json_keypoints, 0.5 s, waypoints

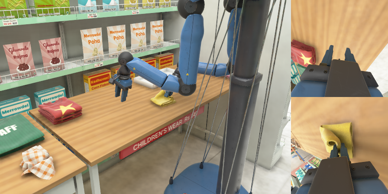R 359 -4 836, 9 58 -81, -13 -80 -59, 12. L 388 371 943, 26 -1 -97, -96 5 -26, 40. Base. Camera -518 1152 1454, 62 -67 -40, -74 -68 -1
{"right": {"points": [348.6, -73.9, 933.2, 361.4, 8.2, 845.2, 357.3, -17.1, 826.7]}, "left": {"points": [357.2, 372.3, 1058.5, 359.5, 372.1, 934.8, 417.5, 369.2, 950.5]}, "base": [0.0, 0.0, 0.000]}

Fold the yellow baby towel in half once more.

{"right": {"points": [349.4, -67.6, 936.6, 363.9, 23.9, 855.8, 357.1, -18.8, 824.0]}, "left": {"points": [357.1, 372.3, 1058.2, 359.5, 372.1, 934.5, 417.5, 369.2, 950.3]}, "base": [0.0, -0.1, 0.000]}
